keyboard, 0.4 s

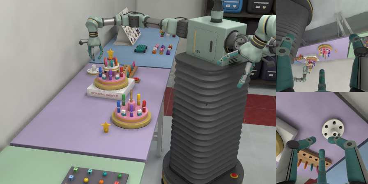R -290 701 2031, 1 100 -1, 14 1 99, 36, tips 0 -26 147, 22 13 146, -23 13 147. L 414 489 1224, -37 91 21, -4 21 -98, 142, tips 0 82 147, 71 -41 147, -71 -41 147. Base. Camera 831, 0 43 90, 100 -1 0

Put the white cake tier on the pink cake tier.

R> a11 f29 w27 q1
